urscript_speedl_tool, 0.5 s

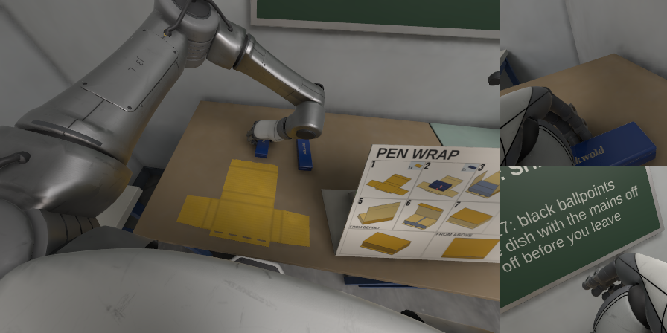R 364 108 264, -55 51 66, 72 -12 69, 104, tips 9 -10 133, 25 112 135, 7 113 135, -11 113 131. L 50 489 466, 2 92 38, 98 6 -19, 41, tips 13 -19 134, 25 -77 135, 6 -77 135, -11 -76 132. Base. Camera 510, 0 83 56, 100 0 0

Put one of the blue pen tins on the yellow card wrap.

speedl(in_tool([0.000, 0.000, 0.000, 0.00, 0.00, 0.00]), a=5) # right
rq_move(0) # right
set_thumb([0.000, 0.000, 0.000]) # right
set_index([0.000, 0.000, 0.000]) # right
set_middle([0.000, 0.000, 0.000]) # right
set_ring([0.000, 0.000, 0.000]) # right
speedl(in_tool([0.011, -0.001, -0.028, 0.00, 0.00, 0.00]), a=5) # left
rq_move(193) # left
set_thumb([0.001, -0.018, -0.006]) # left
set_index([-0.001, 0.013, -0.004]) # left
set_middle([0.000, 0.009, -0.002]) # left
set_ring([0.000, 0.002, -0.002]) # left
set_base([0.000, 0.000, 0.000])
